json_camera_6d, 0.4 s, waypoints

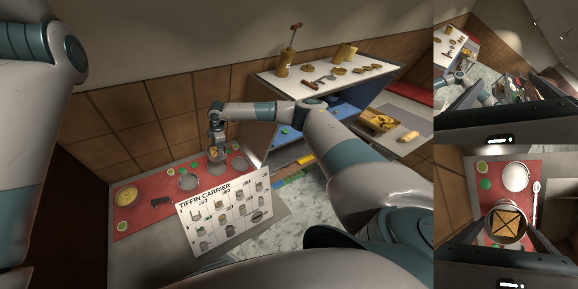R 0 34 806, 0 67 74, 26 72 -65, 113. L 10 -285 9, 97 15 20, 21 -7 -98, 128. Head -15 48. Camera 807, 0 -67 -75
{"right": {"position": [0.000, 0.034, 0.806], "rotation": [0.967, -0.189, 0.172, 0.256, 0.719, -0.647], "gripper": 0.113}, "left": {"position": [0.010, -0.285, 0.009], "rotation": [0.132, -0.986, 0.100, 0.208, -0.071, -0.976], "gripper": 0.128}, "head": [-0.261, 0.836]}

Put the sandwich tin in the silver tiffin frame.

{"right": {"position": [-0.001, 0.083, 0.861], "rotation": [0.967, -0.189, 0.173, 0.256, 0.719, -0.646], "gripper": 0.104}, "left": {"position": [0.010, -0.285, 0.009], "rotation": [0.132, -0.986, 0.101, 0.208, -0.072, -0.976], "gripper": 0.128}, "head": [-0.262, 0.835]}
